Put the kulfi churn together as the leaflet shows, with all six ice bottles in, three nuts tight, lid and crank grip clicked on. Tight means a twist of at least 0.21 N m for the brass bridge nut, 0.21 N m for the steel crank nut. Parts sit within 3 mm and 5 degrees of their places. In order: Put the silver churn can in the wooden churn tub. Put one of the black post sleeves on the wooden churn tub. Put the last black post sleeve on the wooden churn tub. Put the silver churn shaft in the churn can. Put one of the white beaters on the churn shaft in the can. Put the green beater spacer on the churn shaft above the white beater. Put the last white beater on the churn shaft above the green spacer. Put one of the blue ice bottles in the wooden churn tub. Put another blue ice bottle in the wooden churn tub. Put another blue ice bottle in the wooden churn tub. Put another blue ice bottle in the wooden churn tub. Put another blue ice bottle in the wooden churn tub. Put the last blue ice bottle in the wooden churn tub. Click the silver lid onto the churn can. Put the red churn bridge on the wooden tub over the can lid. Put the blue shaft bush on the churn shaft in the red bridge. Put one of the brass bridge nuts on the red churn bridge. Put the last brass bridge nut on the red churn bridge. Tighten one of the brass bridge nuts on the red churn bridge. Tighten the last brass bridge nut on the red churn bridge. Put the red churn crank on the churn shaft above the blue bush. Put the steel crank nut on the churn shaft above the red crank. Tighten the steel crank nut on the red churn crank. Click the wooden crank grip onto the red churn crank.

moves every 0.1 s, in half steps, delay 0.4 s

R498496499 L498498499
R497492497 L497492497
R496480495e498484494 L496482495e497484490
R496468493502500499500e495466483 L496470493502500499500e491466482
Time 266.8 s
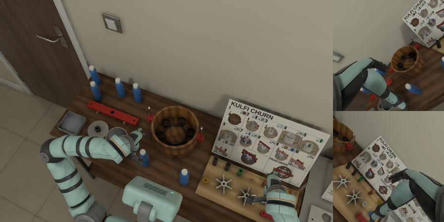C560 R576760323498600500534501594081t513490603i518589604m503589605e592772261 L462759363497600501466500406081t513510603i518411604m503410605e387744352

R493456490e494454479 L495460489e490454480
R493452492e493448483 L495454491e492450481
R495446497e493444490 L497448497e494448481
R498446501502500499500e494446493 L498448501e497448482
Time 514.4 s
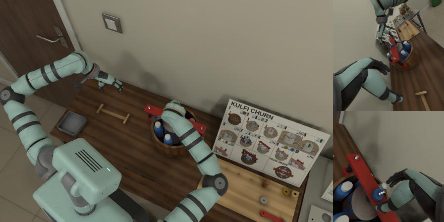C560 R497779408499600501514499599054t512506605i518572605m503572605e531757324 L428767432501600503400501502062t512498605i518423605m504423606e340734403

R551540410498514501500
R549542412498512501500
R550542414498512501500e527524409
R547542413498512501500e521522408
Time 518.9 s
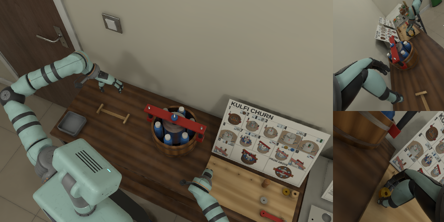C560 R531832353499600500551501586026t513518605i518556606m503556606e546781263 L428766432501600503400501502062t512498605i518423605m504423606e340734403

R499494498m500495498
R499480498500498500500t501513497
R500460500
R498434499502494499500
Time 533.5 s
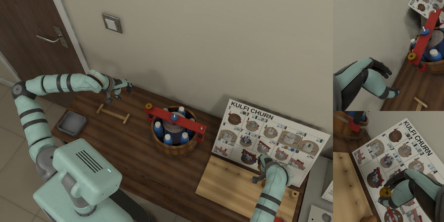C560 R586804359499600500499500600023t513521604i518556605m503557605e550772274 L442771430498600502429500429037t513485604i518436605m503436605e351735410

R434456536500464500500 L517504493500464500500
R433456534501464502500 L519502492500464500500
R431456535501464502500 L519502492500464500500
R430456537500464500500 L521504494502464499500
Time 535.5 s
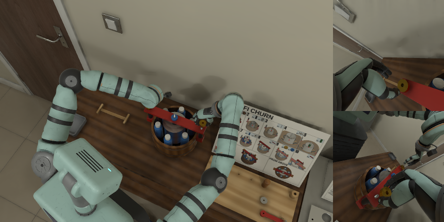C560 R525779397499600499402500521023t513521604i518556605m503557605e529753327 L464779424497600498558500418037t513486604i518436605m504435605e407708402

L498502499502490499500
hold
hold
hold
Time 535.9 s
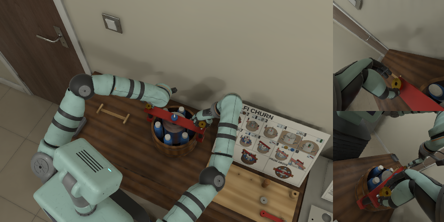C560 R525781397499600499401500517024t514520605i517556605m503556605e528754328 L467781423498600497575500434037t513486604i518436605m504435605e419703392

hold
hold
R496498495
hold
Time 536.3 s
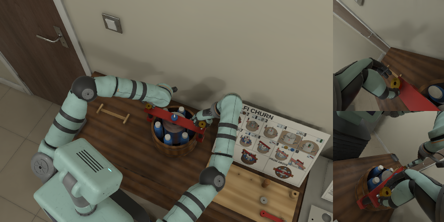C560 R525781397500600499401500517024t513520605i517556605m504557605e528754328 L467782424498600498578500438037t513486604i518436605m504435605e421703391

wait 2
R497498497
R496504495503500497500 L497500497
R496508495 L497504497
R496508495503500497500 L499504496
R497508497 L499506498
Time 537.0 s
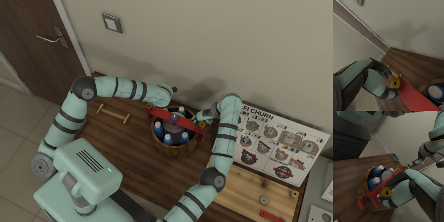C560 R525781396500600499401500517024t513520605i517556605m504557605e528754327 L467782423498600498578500438037t513486604i518436605m504435605e421703391

R499508496502500499500 L498508499
R498508499t499510498i500495499m500496499 L498508499
R498506499 L497508497
R497502497 L497508497
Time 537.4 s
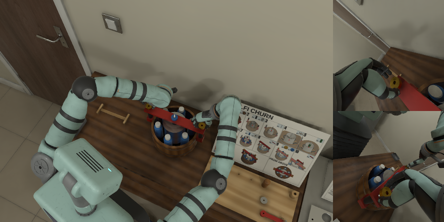C560 R525783396502600501401502517024t513520605i517556605m504557605e530757326 L467783423498600498578500438037t513486604i518436605m504435605e421704391

L498508499
hold
hold
hold
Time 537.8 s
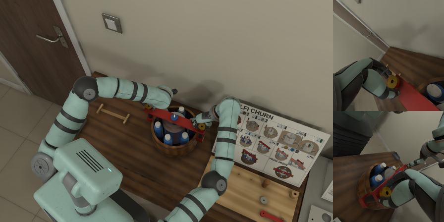C560 R525786396502600501401502517024t513520605i518557605m504557605e530759325 L467785423498600498578500438037t513486604i518436605m504435605e422705391

hold
R498500499497512503500 L498498499499502498500t500498500i500502500m500502500
R498502499495532504500t500513497i500493498m500495498 L498498499499504498500t500495500i500505500m500504500
R498502499496564501500t501514496i500492498m500494498 L498498499500504500500m500504500
R498500501498594501500t502516496i500491498 L498498499500506500500t500496500i500505500m500504500
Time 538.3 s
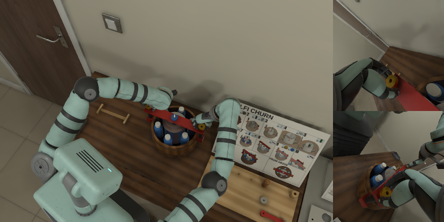C560 R525786396502600501401502517024t512520605i518556605m503557605e530759325 L467787423498600498578500438037t513486604i518436605m504435605e422705392

R498500501500608500500t502519495i499490498m500493498 L499498498500512500500t500496500i500505500m500504500
R498502501502612499500t502520494i499490497 L498496501500524500500i501500500m500504500
R498502501502610501500t502519495 L498498501500558500500t500496500i500499500m500504500
R498502501502610501500t502517495e515490475 L498498501500592500500t501489497i500509498m500502499
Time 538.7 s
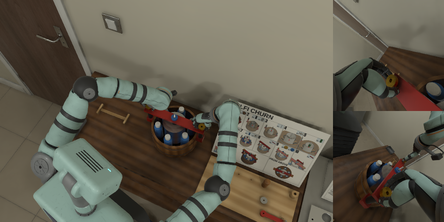C560 R525786396501600498409501542023t512520604i518555605m503557605e534762320 L467787423499600498577500436031t513482604i518440605m504439605e422705392

R498502501500610500500t502516496i499491498 L496498499500606500500t502478493i499516496m500506498
R501500502500610500500t501515496 L496498499500610500500t502470488i499521493m500509496
R500500500502612499500i499491498 L496498499498610499500t501473490i499518494m500508497
R499502498502612499500t501514497i499492498m501493498 L496498499498610499500i499519494m501509497
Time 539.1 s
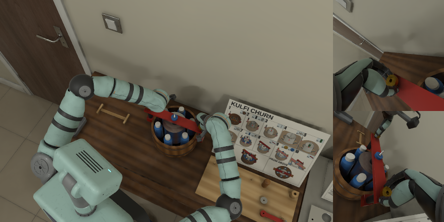C560 R525786397499600498470502595022t512521604i518555605m503557605e543764307 L467787423498600498559500419026t513480605i518440605m504442605e416704395

R499502498500612500500t501513497 L498498499499612498500t501476492i499517495m501508498e398548536
R499500498498610499500t501512497m501494498 L498498499499610498500t501479493i499515496m501507498
R501500498498606499500t501511497i500493498 L498498499499606498500t501482494i499513496m500506498
R499502496499602498500e430432567 L498498499499602498500t500487496i499510497m500504498
